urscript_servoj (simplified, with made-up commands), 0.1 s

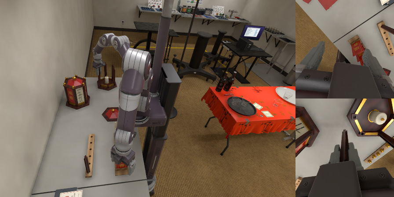R joints 59 54 35 48 0 43 -17, 315 -615 218, 0 1 -100, -67 -74 -1, 21. L joints 68 11 19 134 0 16 -23, 153 418 362, 0 0 -100, 71 -71 0, 94. Torso joints 917. Base. Camera 199 817 1105, -21 -74 -63, -98 17 13
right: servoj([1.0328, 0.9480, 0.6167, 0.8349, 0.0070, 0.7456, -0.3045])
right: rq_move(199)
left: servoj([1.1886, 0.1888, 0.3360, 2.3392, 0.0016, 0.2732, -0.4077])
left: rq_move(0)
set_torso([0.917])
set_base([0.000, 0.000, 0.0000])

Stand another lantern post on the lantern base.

right: servoj([1.0810, 1.1598, 0.4468, 0.6486, 0.0043, 0.8784, -0.2630])
right: rq_move(254)
left: servoj([1.1877, 0.1888, 0.3364, 2.3394, -0.0022, 0.2718, -0.4030])
set_base([0.000, 0.000, -0.0001])
